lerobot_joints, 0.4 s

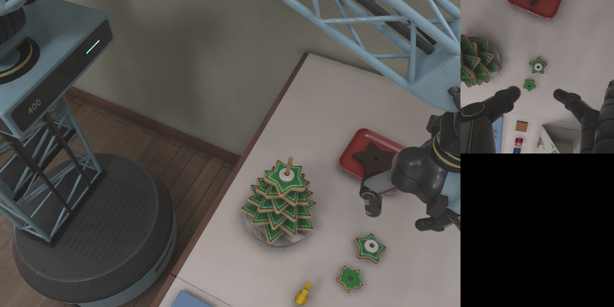R joints 3 51 4 66 -4 64 -2, 903 -9 185, -1 -1 -100, 100 7 -1, 58, tips 0 -42 176, 30 121 161, 0 39 178, -30 124 157. Torso joints 505. Camera 746 -380 759, -23 54 -81, 92 39 0
{"j1.pos": 2.7, "j2.pos": 50.7, "j3.pos": 4.1, "j4.pos": 65.6, "j5.pos": -4.0, "j6.pos": 64.4, "j7.pos": -2.2, "grip.pos": 38, "thumb_x.pos": 0.0, "thumb_y.pos": -41.7, "thumb_z.pos": 175.9, "index_x.pos": 30.3, "index_y.pos": 120.7, "index_z.pos": 160.7, "middle_x.pos": 0.0, "middle_y.pos": 39.3, "middle_z.pos": 178.0, "ring_x.pos": -30.3, "ring_y.pos": 124.1, "ring_z.pos": 157.3, "t1.pos": 505.1}

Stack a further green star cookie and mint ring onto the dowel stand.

{"j1.pos": 2.6, "j2.pos": 55.4, "j3.pos": 3.8, "j4.pos": 67.9, "j5.pos": -4.1, "j6.pos": 56.9, "j7.pos": -2.1, "grip.pos": 38, "thumb_x.pos": 0.0, "thumb_y.pos": -41.0, "thumb_z.pos": 175.9, "index_x.pos": 30.3, "index_y.pos": 125.5, "index_z.pos": 156.5, "middle_x.pos": 0.0, "middle_y.pos": 39.5, "middle_z.pos": 178.4, "ring_x.pos": -30.3, "ring_y.pos": 125.3, "ring_z.pos": 157.0, "t1.pos": 505.1}
